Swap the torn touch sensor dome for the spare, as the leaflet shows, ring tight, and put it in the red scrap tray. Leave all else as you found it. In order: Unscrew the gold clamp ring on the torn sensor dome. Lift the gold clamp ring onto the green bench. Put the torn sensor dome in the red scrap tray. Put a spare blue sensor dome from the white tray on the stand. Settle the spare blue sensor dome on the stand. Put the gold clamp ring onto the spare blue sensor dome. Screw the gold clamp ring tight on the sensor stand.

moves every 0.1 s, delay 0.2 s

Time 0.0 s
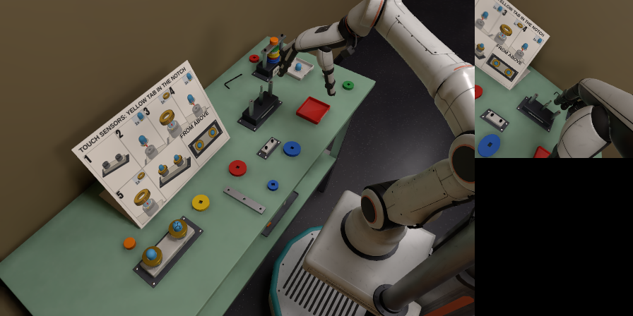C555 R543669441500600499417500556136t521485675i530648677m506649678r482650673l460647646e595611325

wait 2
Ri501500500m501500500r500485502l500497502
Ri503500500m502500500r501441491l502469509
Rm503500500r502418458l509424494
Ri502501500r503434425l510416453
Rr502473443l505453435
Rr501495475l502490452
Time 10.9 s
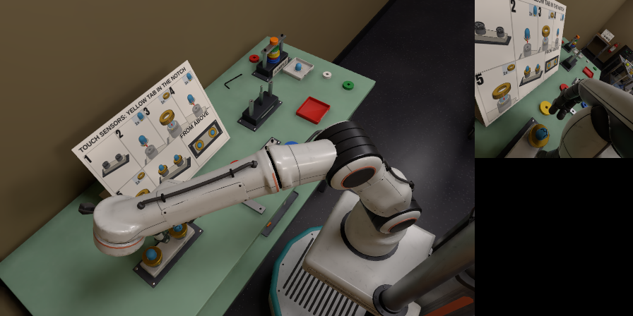C555 R451697341499600500541500591076t521518677i534615678m509615678r486557594l469555585e541622336

hold
R501501500
R501503500
R501506501
R501508501
R501511501
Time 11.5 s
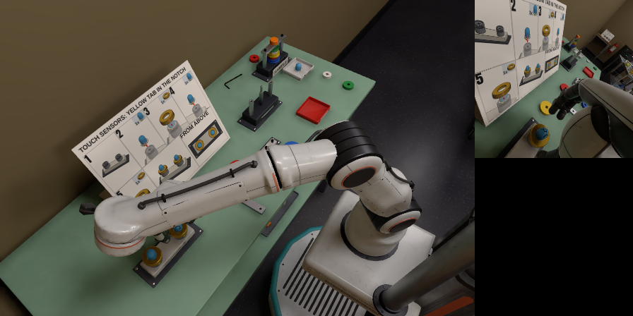C555 R452698341499600500541500591076t521518677i534615678m509615678r486557594l469555585e541622336

R501512500
R501512500
R502512500
R501511501
R501509501
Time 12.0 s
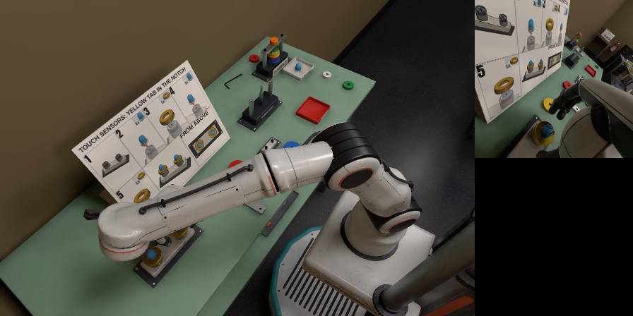C555 R451704341499600500541500591076t521518677i534615678m509615678r486557594l469555585e540623336

R501506501
R501504501
hold
hold
hold
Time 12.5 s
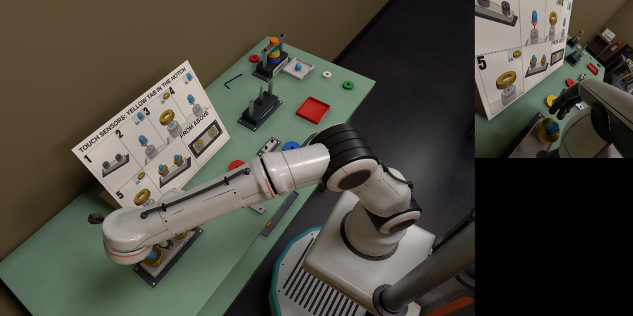C555 R451709341499600500541500591076t521518677i534615678m509615678r486557594l469555585e540624336

Rt500506500i500495500m500495500
hold
Rt500505500i500495500m500496500
Rt500504500i500495500m500496500
Rt500504500i500495500m500496500
Ri500494500m500496500
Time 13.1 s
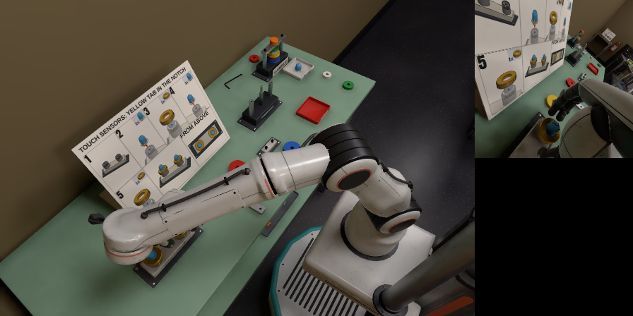C555 R451709341499600500541500591065t522524677i534610678m509611678r486557594l469555585e540624336

Rt500504500i500494500m500496501
Rt500504500i500494500m500496501
Rt500504500i500494500m500495500
Rt499504500i500499500m500494500
Rt499504500m500494500
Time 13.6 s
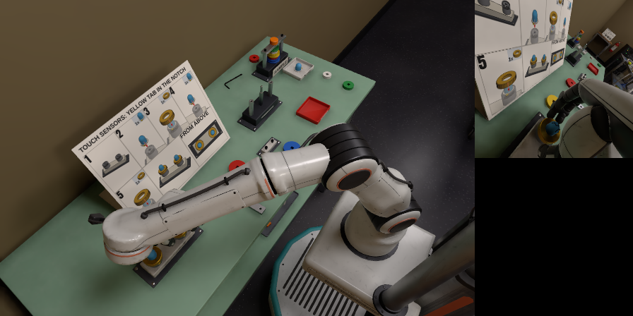C555 R451709341499600500541500591052t522529677i534601678m509604678r486557594l469555585e540624336

Rt500505500m500495500
Rt500505500m500494500
Rt500504499i500496499m500497499
Rt501513497i499491498m500493497r500500497l501500497
Rt502522494i498487497m500489495r500500496l501501496
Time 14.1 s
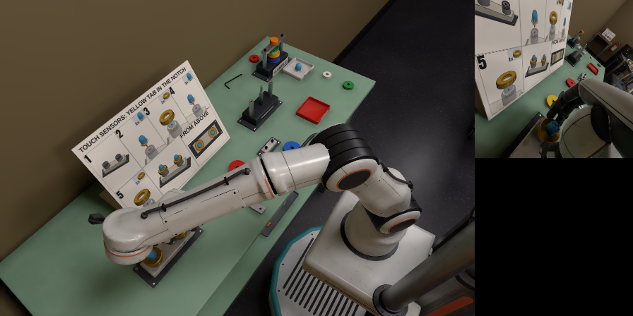C555 R451709341499600500541500591043t521534677i534600678m508596679r486557594l469555585e540624336

Rt502525493i498487497m500488495r500500496
Rt502525493i498486497m500488496r500500496l501501496
Rr500500496
Rr500501496l501501497
Rr500501496l500501497
hold
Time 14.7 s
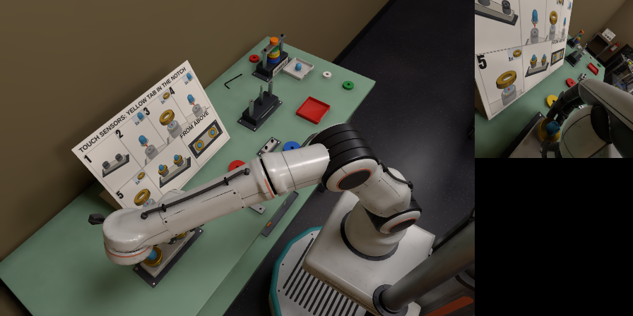C555 R451709341499600500541500591040t521536676i534599678m509595678r486557587l470557578e540624336

Rr500501496l500501497
hold
Rr500501497l500501497
hold
Rr499502499
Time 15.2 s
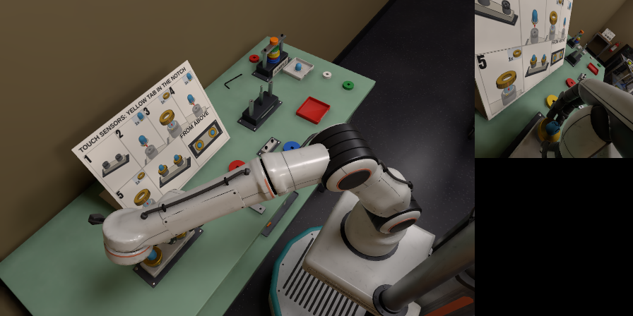C555 R451709341499600500541500591040t521536676i534599678m509595678r486558581l469559574e540624336

hold
hold
R501499501500498500500
R501499501500496500500
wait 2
R501499500500497500500
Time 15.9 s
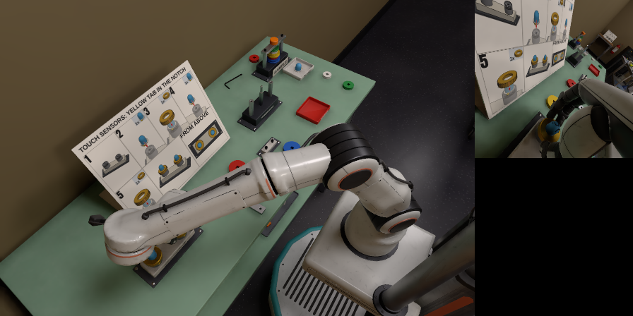C555 R451709341499600500538500592040t522536676i533599678m509595678r485560580l469559572e540623336

R501499500500495500500
hold
Rt499524494i499486497r500501499
hold
hold
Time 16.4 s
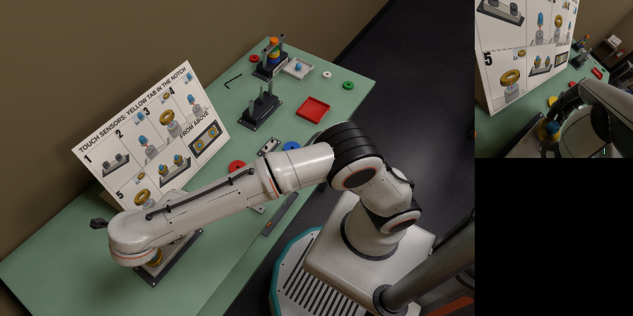C555 R452709341499600501534500594040t524536676i533599678m509595678r485560580l469559572e541622336

R501499501499498500500
R501499501499496500500t498525493
R501499501500495500500
R501499500500495500500
hold
Rt496524493
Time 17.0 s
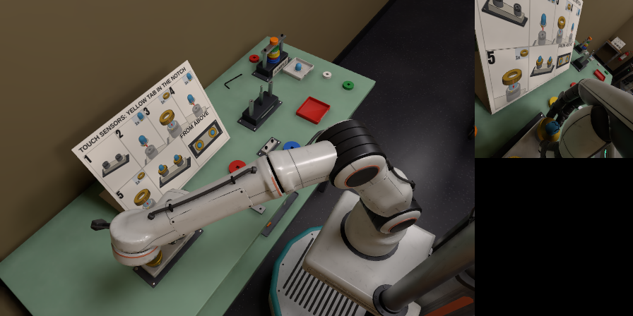C555 R452709341500600500529500596040t524536676i534599678m508594678r486561579l469559572e543621336

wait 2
R501499501500496500500
R501499501500493500500t495524493
R501499501500492501500
R501499501500493501500
R501499500500495500500
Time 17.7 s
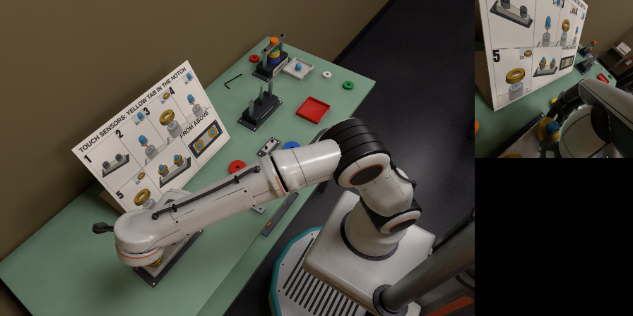C555 R452709341500600500524500597040t524536676i534599678m508594678r486561579l469559572e544621336

Rt494525493m500490496
hold
hold
R501499501500495500500
R501499501500490500500
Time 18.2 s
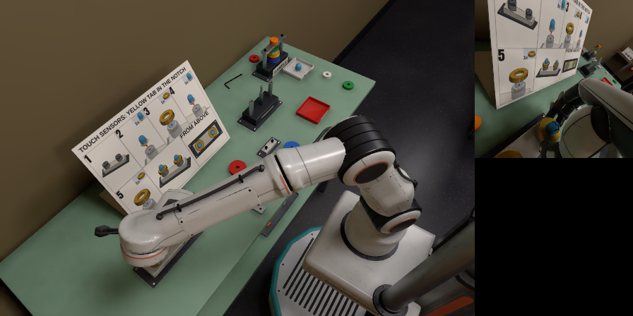C555 R452709341500600500519500598040t523536676i534599678m508595678r486561579l469559572e546620337

R501499501500485500500
R501499501500481501500
R502499501500479501500
R502498501500479500500
R502498501500480500500
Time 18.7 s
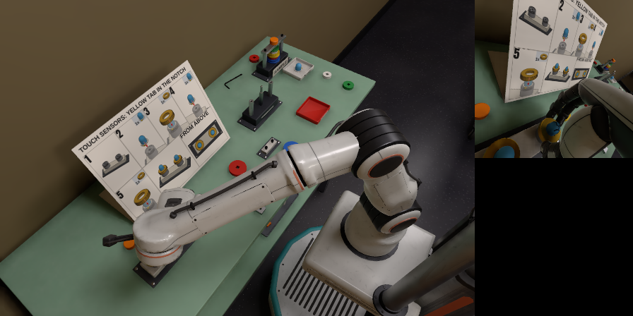C555 R451709342499600500491500600040t519536676i535598678m508596678r486561579l469559572e553615338

R502498501499481501500
R503498501499485501500t501523494m500487496
R503498501500489500500
R502499501500494500500
hold
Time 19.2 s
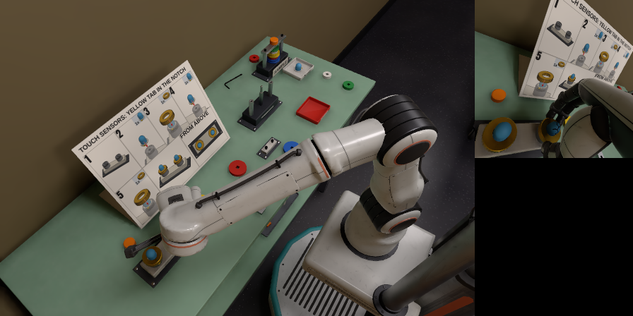C555 R451709342500600500461500592040t518536676i535598678m509596678r486561579l469559572e562612341

Rt502524494
hold
R502499501500499500500
R502499501500495500500
R502499501499490500500
R502499501499484500500
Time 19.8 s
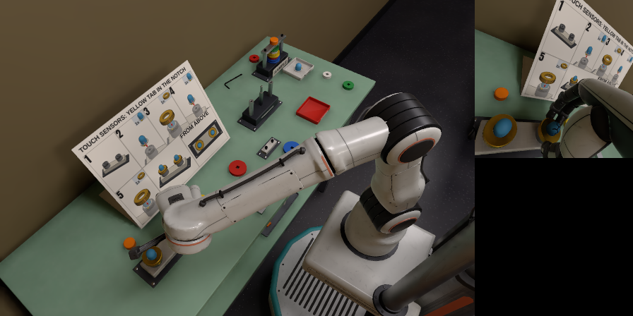C555 R451709342500600500459500591040t519536676i535598678m509596678r486561579l469559572e563611342

R502499501500479500500
R501499501500477500500t503524494
R501499501499476500500
R501498501499476501500
R501498501499477501500
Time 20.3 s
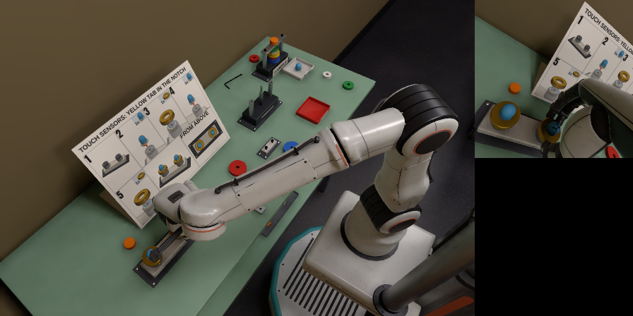C555 R451709342500600500432500574040t519536676i535598678m509596678r486561579l469559572e570609345

R501499501499476501500
R501499501499476500500
R501499500499477500500
R501499500499477500500
R501499501499478501500
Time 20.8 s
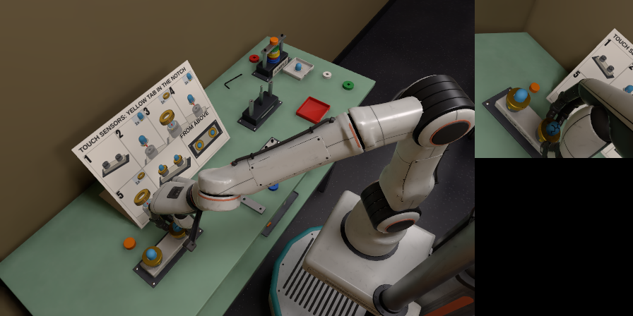C555 R451709343501600500407501536040t520536676i535598678m509596678r486561579l469559572e579608348

R501499501499480501500
R501498501499483500500
R501498500499486500500
R501498500499491501500t504524494
R501498500499496500500
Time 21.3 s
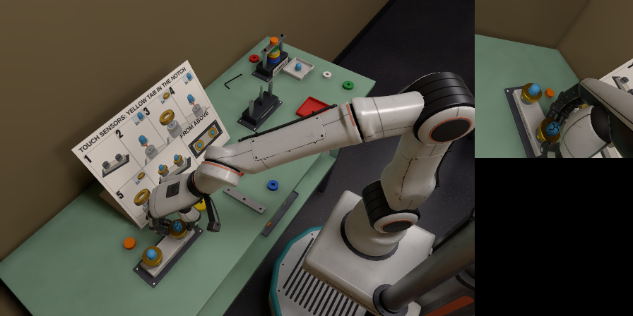C555 R450709343501600500400501495040t520536676i535598678m508595678r486561579l469559572e580607350

hold
hold
R501499500499496500500
R501499500499490500500
R501499500500485500500
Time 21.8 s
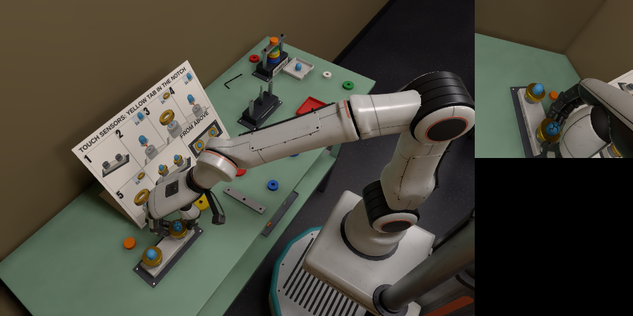C555 R450709343500600500401500489040t521536676i534598678m508595678r486561579l469559572e579607350

R501499500500481500500
R501499500500478500500
R501499500499477500500
R501499500499477500500
R501498500499477499500
